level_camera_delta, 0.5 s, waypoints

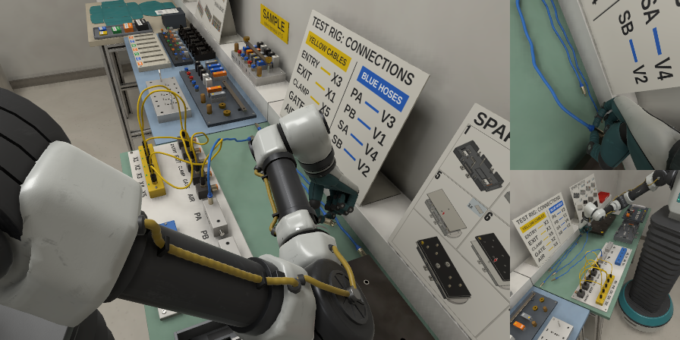R 142 547 484, -5 88 -48, 74 36 57, 0, tips 17 35 106, 20 56 108, 6 45 62, -10 43 56, -22 41 51. Base. Camera 1480, 0 64 77, 100 0 0

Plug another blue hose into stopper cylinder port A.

R454452462473458557500t504521486i503480485m500500500r500500500l500500500 B500500500
